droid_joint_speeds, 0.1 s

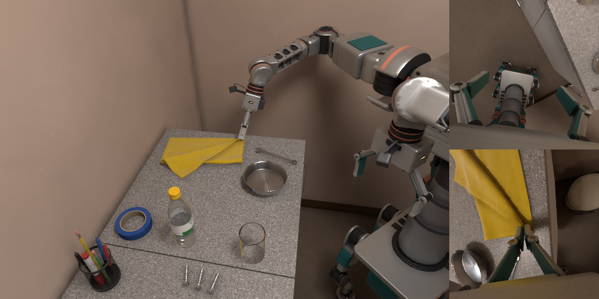R joints 90 105 -92 112 -109 72 29, 440 -613 34, 41 8 -91, -59 -73 -34, 3. L joints 117 10 -89 99 -102 112 -127, 419 -15 211, 0 0 -100, 0 -100 0, 144. Torso joints 280. Camera 991 261 817, -36 -68 -64, -85 52 -7

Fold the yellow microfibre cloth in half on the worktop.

[0.00, 0.00, 0.00, 0.00, 0.00, 0.00, 0.00, 0.76, 0.00, 0.00, 0.00, 0.00, 0.00, 0.00, 0.00, 0.00, 0.000]
